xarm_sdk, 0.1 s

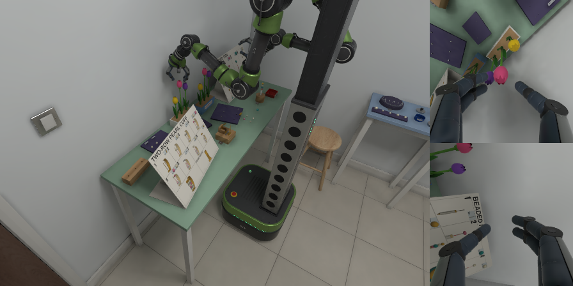R 381 -213 384, 98 2 -18, 18 0 98, 36, tips 0 -27 145, 12 26 147, -12 26 147. L 553 191 304, 15 -19 -97, 78 63 0, 46, tips 0 32 145, 12 -30 146, -12 -31 146. Base. Camera -267 1138 983, 38 -62 -68, -84 -54 3
right.set_servo_cartesian([380.8, -212.6, 384.3, 100.3, 0.0, 91.0])
right.set_gripper_position(242)
right.move_thumb(0.0, -26.8, 145.4)
right.move_index(11.5, 26.2, 146.9)
right.move_middle(-11.5, 26.2, 146.9)
left.set_servo_cartesian([552.8, 190.6, 304.3, 180.0, 14.0, 128.7])
left.set_gripper_position(308)
left.move_thumb(0.0, 32.0, 145.2)
left.move_index(11.5, -30.5, 146.3)
left.move_middle(-11.5, -31.0, 146.5)
base.move(0.0, 0.0, 0.0)

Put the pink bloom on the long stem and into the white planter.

right.set_gripper_position(241)
right.move_thumb(0.0, -27.0, 145.5)
right.move_index(11.5, 26.1, 147.0)
right.move_middle(-11.5, 26.1, 147.0)
left.set_servo_cartesian([530.9, 203.1, 350.7, 180.1, 13.9, 128.7])
left.move_thumb(0.0, 32.1, 145.1)
left.move_index(11.5, -30.3, 146.2)
left.move_middle(-11.5, -31.1, 146.4)
